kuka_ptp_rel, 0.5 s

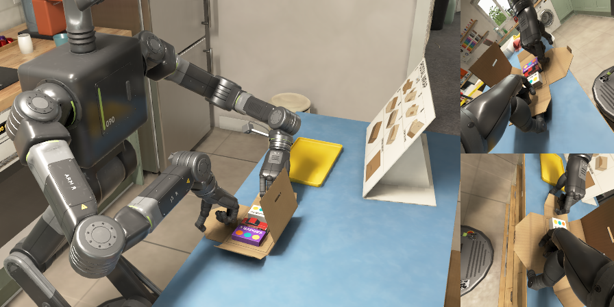R joints 58 31 -80 119 50 -72 26, 334 -16 14, -10 -17 -98, 51 84 -19, 39, tips 15 9 115, 15 83 115, 6 44 74, -10 40 66, -21 39 59. L joints 33 45 -41 99 91 -66 -55, 416 152 9, 2 -17 -99, -11 98 -17, 24, tips 15 -19 108, 16 -74 108, 6 -44 72, -10 -40 64, -21 -39 57. Torso joints 322. Base. Camera 834 -1014 869, -36 79 -50, 92 39 -3

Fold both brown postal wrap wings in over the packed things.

R: GRIP(41.2)
R: SET_index({index_x 1.0, index_y 2.0, index_z 1.1})
L: PTP_REL {A1 -4.12, A2 -0.91, A3 5.82, A4 -0.07, A5 10.03, A6 2.68, A7 -6.62}
L: GRIP(29.2)
L: SET_thumb({thumb_x 1.2, thumb_y 0.4, thumb_z -0.7})
